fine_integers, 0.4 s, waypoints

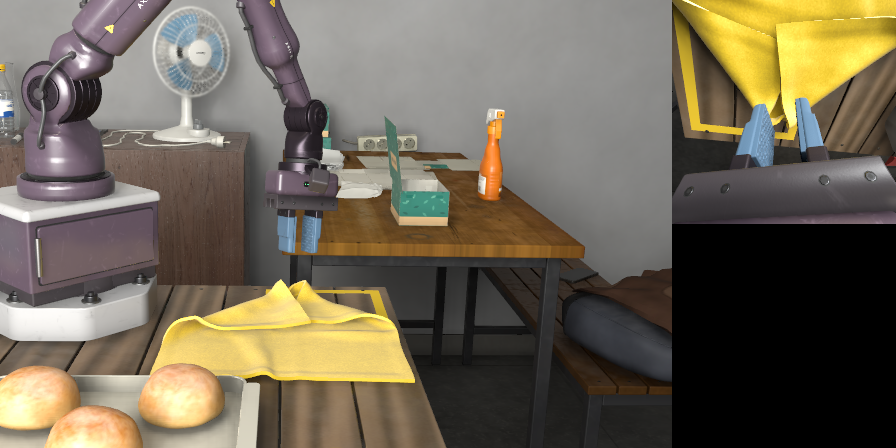R 224 232 105, 9 -15 -98, -39 -91 10, 24. Camera 1025 -605 417, -64 73 -24, 75 66 3
22412,23232,10450,29451,-5930,1834,2436

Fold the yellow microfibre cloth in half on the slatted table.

24910,20680,9687,27133,-14721,762,2436
